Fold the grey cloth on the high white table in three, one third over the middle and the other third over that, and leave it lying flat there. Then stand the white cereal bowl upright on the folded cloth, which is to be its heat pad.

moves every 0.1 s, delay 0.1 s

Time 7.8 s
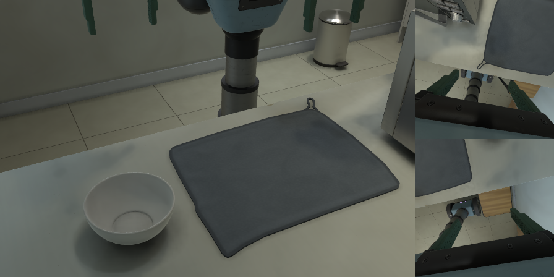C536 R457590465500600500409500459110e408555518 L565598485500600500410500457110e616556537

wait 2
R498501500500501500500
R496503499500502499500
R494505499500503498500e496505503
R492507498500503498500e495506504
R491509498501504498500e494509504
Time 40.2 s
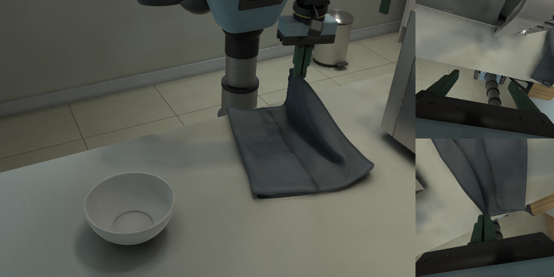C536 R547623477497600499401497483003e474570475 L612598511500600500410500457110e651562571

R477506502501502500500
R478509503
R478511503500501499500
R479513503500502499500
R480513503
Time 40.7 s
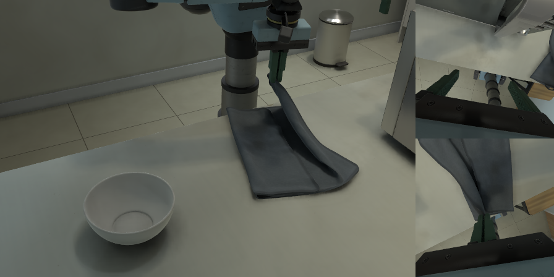C536 R534627478498600500401498486003e461573475 L612598511500600500410500457110e651562571

R481514504500501500500
R481515504500502500500
R482516503
R482517503501501500500
R484518503501501499500
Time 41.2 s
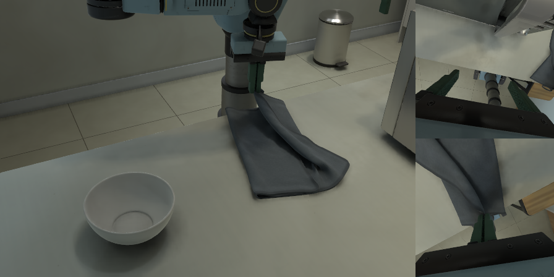C536 R524635480499600499401498489003e450578477 L612598511500600500410500457110e651562571

R485517502500501499500e485506505
R486517503e486504505
R489516502
R491515502
R493513501500501500500
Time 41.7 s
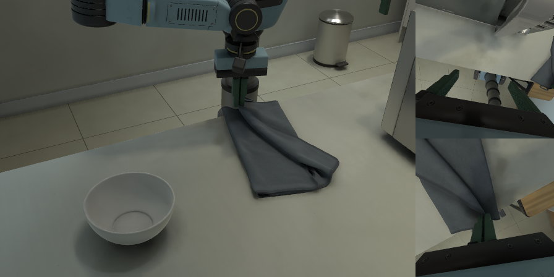C536 R516645481499600500401499490003e442582480 L612598511500600500410500457110e651563571

R495508501
hold
R500500500
hold
hold
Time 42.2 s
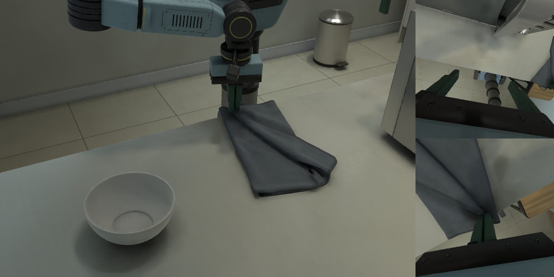C536 R514648482499600500400499491003e440583480 L612598511500600500410500457110e651562571

hold
hold
hold
hold
hold
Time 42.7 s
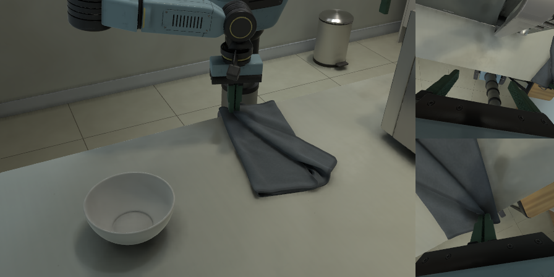C536 R514648482499600500400499491003e440583480 L612598511500600500410500457110e651562571

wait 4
R498500500500500500531
R496499499
R495499499
R495497499
R499488497
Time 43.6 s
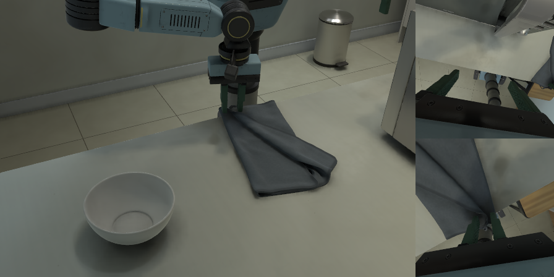C536 R512648482499600500400499491032e439583481 L612598511500600500410500457110e651562571

R506479494
R514473489500498500500
R521472482499495500500
R529481475498492499500
R535493470497488498500e533495489
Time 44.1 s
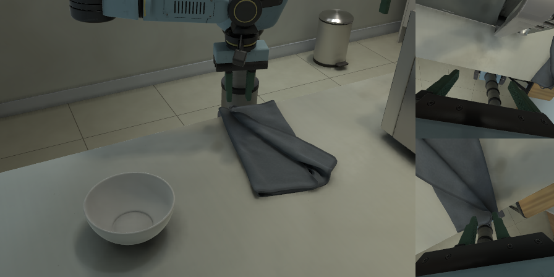C536 R517637477500600499401499487034e443579480 L612598511500600500410500457110e651562571

R537501468497487498500e534497490
R537502467497487498500
R537502468497487498500
R538501468496487498500
R538502468496487498500
